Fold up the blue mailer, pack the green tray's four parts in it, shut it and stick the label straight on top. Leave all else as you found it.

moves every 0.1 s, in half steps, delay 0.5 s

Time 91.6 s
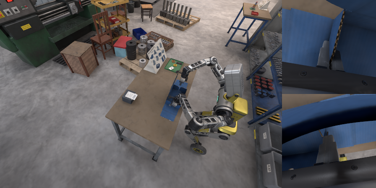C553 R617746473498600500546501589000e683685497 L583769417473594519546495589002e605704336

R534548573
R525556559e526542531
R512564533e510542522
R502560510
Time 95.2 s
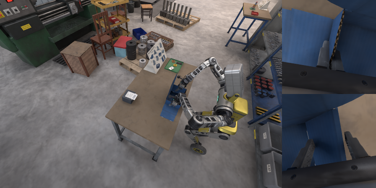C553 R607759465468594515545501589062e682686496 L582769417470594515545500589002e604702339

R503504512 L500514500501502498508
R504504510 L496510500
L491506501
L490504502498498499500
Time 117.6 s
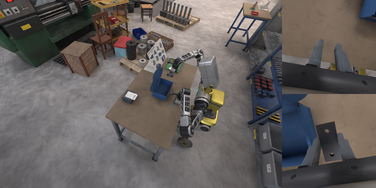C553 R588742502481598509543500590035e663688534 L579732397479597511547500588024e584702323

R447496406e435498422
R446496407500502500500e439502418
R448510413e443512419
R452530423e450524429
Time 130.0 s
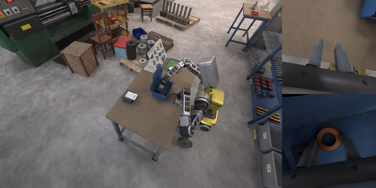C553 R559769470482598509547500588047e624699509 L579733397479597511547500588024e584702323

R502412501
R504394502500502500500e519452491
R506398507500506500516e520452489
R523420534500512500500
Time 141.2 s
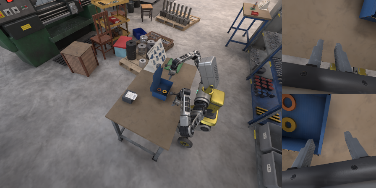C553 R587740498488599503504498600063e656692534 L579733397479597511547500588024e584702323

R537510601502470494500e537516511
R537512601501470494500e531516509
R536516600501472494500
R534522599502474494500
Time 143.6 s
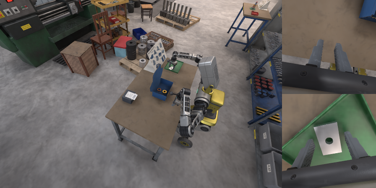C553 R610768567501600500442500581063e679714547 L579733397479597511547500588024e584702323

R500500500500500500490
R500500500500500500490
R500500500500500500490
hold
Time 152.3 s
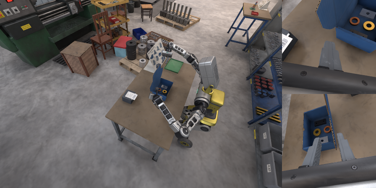C553 R567710517467557425412510546034e649706536 L532727422493561579595528487000e579714323

R488514477 L482512579507520509500e460496574
L494514591
R501500498 L500510561501500503500
L500504520
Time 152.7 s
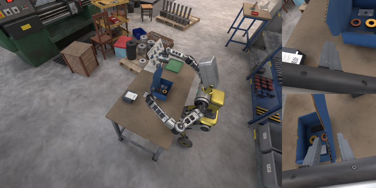C553 R559719503467557425412510546034e645710535 L524726427507554584585541467000e573713331

hold
hold
R499500502500500500466
L503500499
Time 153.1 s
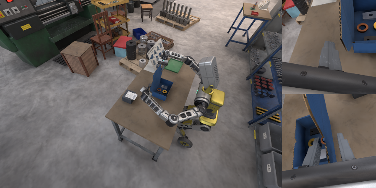C553 R557722499467557425412510546034e644712534 L520728444514551585578547459000e564713347

L517498492
L530496485
R500500500500500500500 L538494482
L539492484500500500514
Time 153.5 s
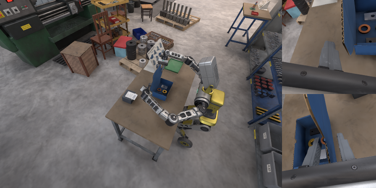C553 R557722498467557425412510546034e644712535 L520729445514551585578547459000e564713348

L536486492499500497509
L530484500498500495528
L525484513497502492500
L521484522494502489540e494480519
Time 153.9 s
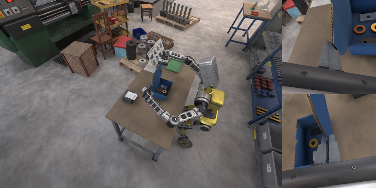C553 R557722498467557425412510546003e644712534 L525728443513551585578547460000e565713345

R497500503500504500500 L518488529492500483522
L516490533491500481516
L520492535489500476500
L521498533486500472500
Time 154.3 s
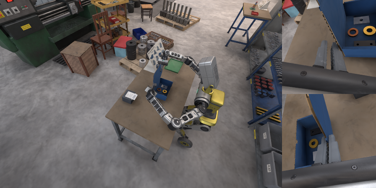C553 R557722498469558424411510545003e644712534 L532725441514551585580545460025e568713339

L515502530486500472500e481500549
L509504530486500472490e483508549
L501502529488500473500e484510554
L495500526488498473485e485512555
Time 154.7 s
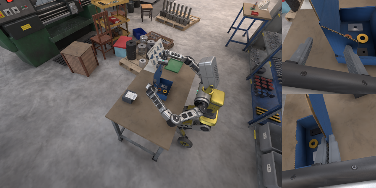C553 R557722498468557425411511545003e643712534 L536723447521555581584532456065e566709345

L494500519489498476500e488514549
L493500512491500481500e491514542
L493502506494500489500
hold
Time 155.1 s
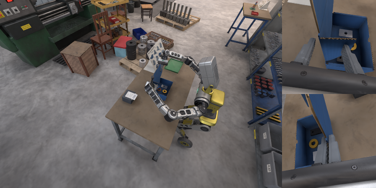C553 R557722499468557425412510546003e644712534 L539724454534558574588508454056e562708355

hold
L497502501500498500481
hold
L498502499
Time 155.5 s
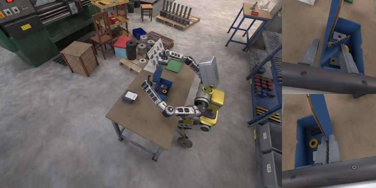C553 R557722499467557425412510546002e644712534 L537723457543557570588490454041e559711366

hold
hold
L498502499499500502478
R501500498
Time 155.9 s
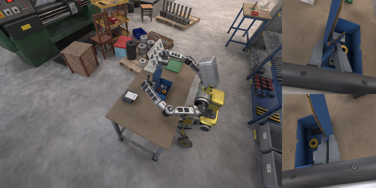C553 R557722499467557425412510547002e644712534 L537723458543557570588489454022e559711367

L502500501500500500500
hold
hold
hold
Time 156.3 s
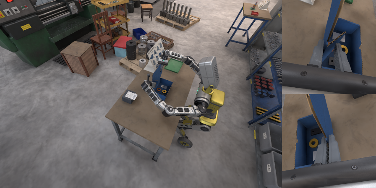C553 R557722498467557425412510546002e644712534 L537724458543557570588489455009e559711367

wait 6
R499498506501500503534
R501498513501498503500
R516508533501498503500e513500510
R533522551e536508522
R546530561506500511500
R549534553512500523500
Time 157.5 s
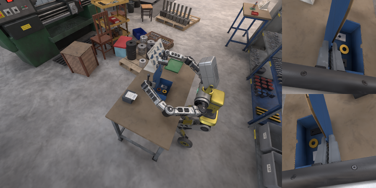C553 R557722498468557425412510546002e644712534 L537724457543557570588490454005e559711367

R550522521514500528500
R548510485514500528500
R537502468514500528500
R528502464514498528500
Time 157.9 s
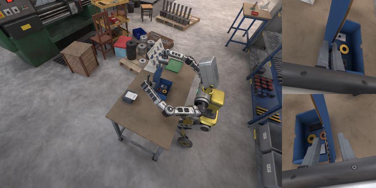C553 R561724505467557425411508545036e647712537 L537724457543557570588490454005e559711367

R517502460514498528500e544502508
R509500458514498528500
R501498457512498523500
R494494458509498519500
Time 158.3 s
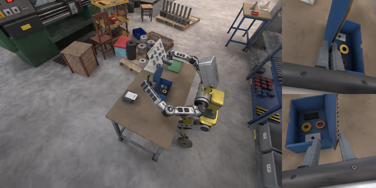C553 R571728510456557431412486545037e665718545 L537724457543557570588490454005e559711367

R487494464506498511500
R481490474
R476486490
R477482503499500502478 L502500501501498503500
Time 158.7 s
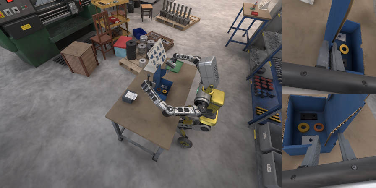C553 R575729502443553437418462542037e675719547 L537724457544557569588490453005e559711367

R495492502 L512500497505498513500
R515506491500500500478 L524500490512500523500
R522514490 L529502488514500528500
R520518489 L527504488514500528500
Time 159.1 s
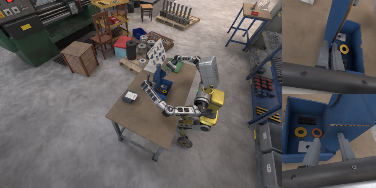C553 R573728495439551439421453539036e673719546 L537724457544557570588490453005e559711367

R519520491 L527506488514500528500
R519520491 L527508488514500528500
R517522492 L526510489515500526500
R517522492e519500502 L526512489515500526500
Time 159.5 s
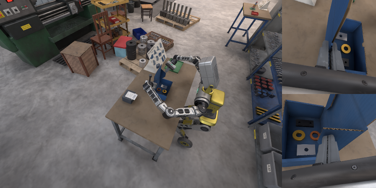C553 R572726495439551439421453539000e672718546 L539724456537558573589500454004e560712360

R514524493 L526514489515500526500e521506455
R514524493 L524516489514502528500
R511524494 L523518488512502527500
R510524496 L522520490513500525500
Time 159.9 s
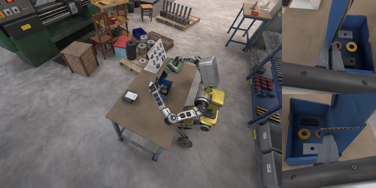C553 R577730492439551439421453540000e677720547 L546725453523556580586528456005e564715346

R510526496 L520522489515500526500
R509524495 L519522491513502525500
R504516495 L511516494507502514500
hold
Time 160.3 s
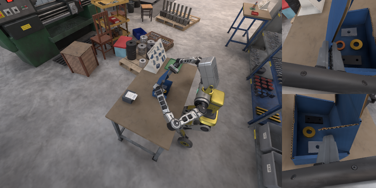C553 R580735490439551439421453539000e680721547 L551727451513551585578547460005e568716338

L498504499500500500500
hold
hold
R517478538501500498500
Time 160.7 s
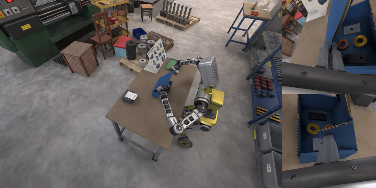C553 R583740489439551439421453539000e683723547 L556730449503544590566567466005e572720331

R532454568502500494500e536484498
R525434550504510486500
R510422513507522479500
R502416494508526475500
R499416491510528476500
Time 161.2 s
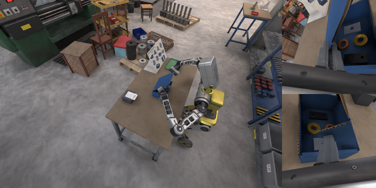C553 R583741489439551439421453539000e683723548 L556731448502543590564569466004e573720330

R493424475513526475500e444426483
R483436454515524476500e431418473
R471462429516514483500e420424464
R461486412516506487500e417434456
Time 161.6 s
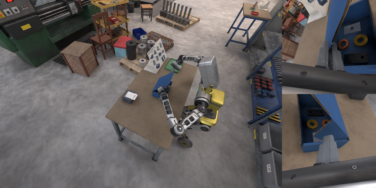C553 R587727498440558446420459544000e686717547 L556731448502543590564569466004e573720330

R456498405515502489500e412440445
R455502402515500491500e415446435
R456504403515498491500e418450428
R458504404515498491500e422456419
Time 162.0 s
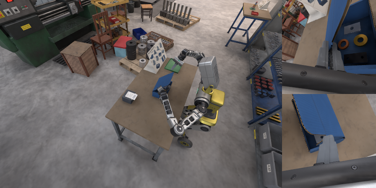C553 R586710492443574464424469556000e674702543 L556731448502543590564569466004e573720330

R465506403512498492500e431464416
R477508406509500495500e446472423
R496510438
R511514474
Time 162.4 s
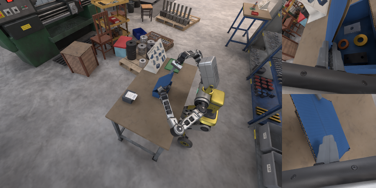C553 R577709472449582475422469554000e655688531 L556731448502543590564569466004e573720330

R519522491499498502500
R524530490
R524542489 L498504499
R522552490 L498502499502498501500
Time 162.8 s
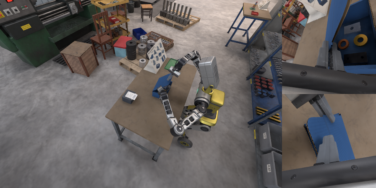C553 R570710450455587482420469551000e640680513 L556731448502543590564569466004e573720330

R511560494e497510507 L497502501503498503500
R502562496 L496500500
R495556502 L498502499503498503500
R490550504 L501504498504498506500
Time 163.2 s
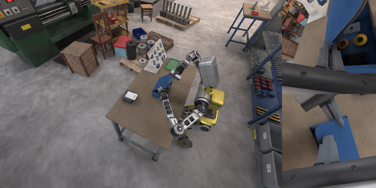C553 R573714446454587483420467550000e640680513 L556731448502543590564569466004e573720330

R484544506 L503504499506498507500
R479540508 L503504497506498507500
R481534509 L503508497505500509500
R484532506 L506510496506500511500
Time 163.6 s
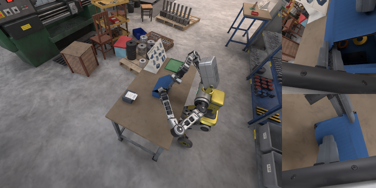C553 R576725445454587483420467550000e640682515 L557732448501542591562571466004e574720329

R492534503 L509516495508500517500
R500536500e496506500 L511522494510500522500
R503534499 L511522494510500522500
R504528500 L510520496509500519500
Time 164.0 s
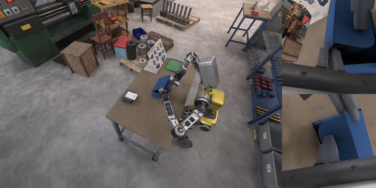C553 R574734446454587482420468550000e637686516 L558733447498539592558575469004e575721327

R504526500 L509520495507500518500
R505524498 L509520495507500518500
R504514500 L506512496504500510500
R499504502
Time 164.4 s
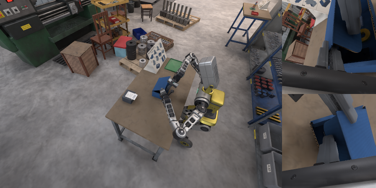C553 R573741446454587482420468550000e636688517 L560737447493532594547585474004e578723324

L503502499
hold
hold
R503468499500502500500
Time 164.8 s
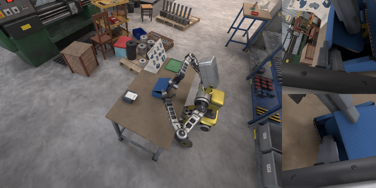C553 R575746445454587482420468550000e635690517 L561741446489524596532593481004e580725322

R506436496
R496418500501502503500
R485424511e514474493
R475456537e517494512
R469494563e516516529
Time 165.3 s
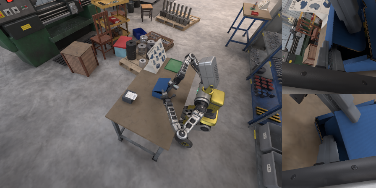C553 R575747445455587482419468550000e635690517 L561741446488523597531593481004e580725321

R460530557
R455546535
R470542515
R490526504
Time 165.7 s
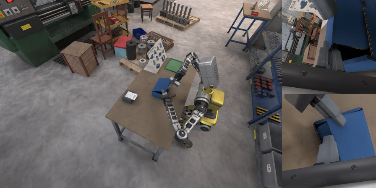C553 R574732446454587483420468551000e638685516 L562741446488523596531593481004e580725321

R501510498
R501506498 L500502500501500498514
L494500498502498496500
L489496491505494493519
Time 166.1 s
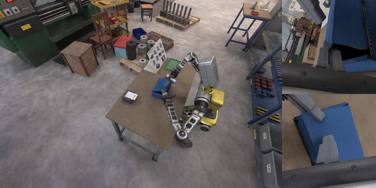C553 R566736456454587483420468551000e638690521 L562741445488523596531593481004e580725321

L484496476
L484496461
L489496454
L488496451
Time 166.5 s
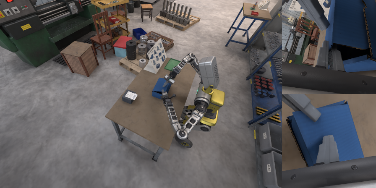C553 R565739457454587483420468551000e637692521 L562741445488523597531593482004e580726321

R504512500 L485492454496500490500
R507520499 L482486460490500478500
R507526499 L482480466488500473500
R507526499 L482480471487500470500
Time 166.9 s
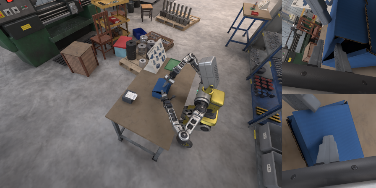C553 R565739457453587483420467551000e637692521 L560741441486521597534593484023e584725317

R505526498 L482478475487500470500
R505526498 L483476478488500473500
R504524500 L483476478488500473500
R503522499 L484476476486500472500
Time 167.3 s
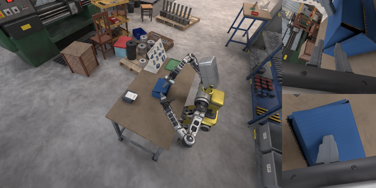C553 R565741456454587483420468551000e637692521 L556739431488526596542589481023e592725312

R503518499 L486476477486500472500
R503514499e499498497 L487476479487500475500
R500514500 L490484487492502483500
R500516500
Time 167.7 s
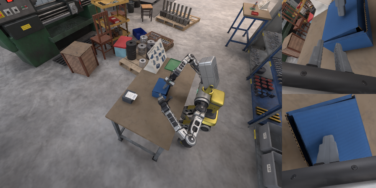C553 R566746456454587483420468551000e637694522 L553734425495537593560575473023e592724312

L500502500
R500512500
R500496500
R502476501
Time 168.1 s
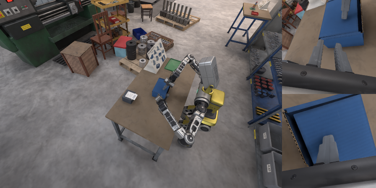C553 R567750456454587483420468551000e636695522 L550729419503547588574558466023e588723315

R509442508498502499500
R522420520498504499500 L500498500
R542434540498508499500e555472528
R563460557497512501500e574482545
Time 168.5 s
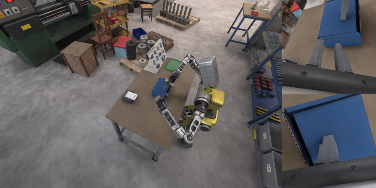C553 R567750456453587483421467551000e636695522 L549728419505547588575556465023e588723315

R572470566496514500500e584498553
R573474568496514500500e587508550
R573476568496514500500e592512544
R574476566496514498500
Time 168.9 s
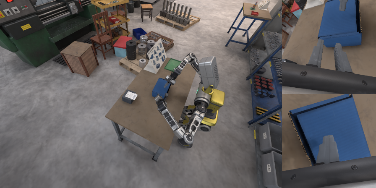C553 R569739458454587483421468553000e640692523 L549728419505547588575556465023e588723315

R574476566496514498500
R573476568496514500500
R573476568496514500500
R574476566496512498500
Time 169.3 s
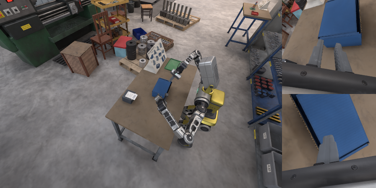C553 R584732472452586485427469561000e658690534 L549728419505547588575556465023e588723315

R574476566496512498500e591538506
R570476565496514498500
R547484542498510499500
hold
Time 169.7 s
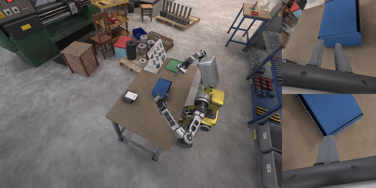C553 R600726486450586487434472569000e679696542 L549728419505547588575556465023e588723315

hold
hold
B499500500
B491500500
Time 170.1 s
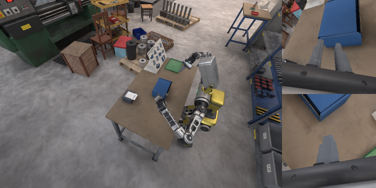C553 R616721501449585489441474576000e698705544 L549728419505547588575556465023e588723315

B477500500
B462500500
B453500500
B451500500
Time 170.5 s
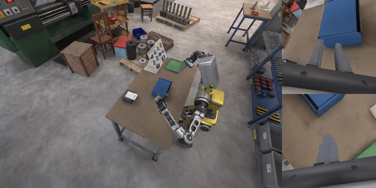C553 R618720503449585490442474577000e700706543 L549728419505547588575556465023e588723315

B458500500
B470500500
B487500500
hold
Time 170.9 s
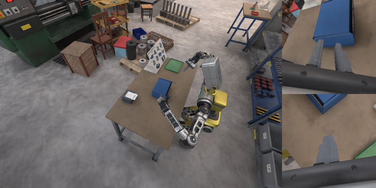C553 R626720499449585490442474577000e708706539 L557728415506548588575556465023e596723311

R497502503
hold
hold
hold
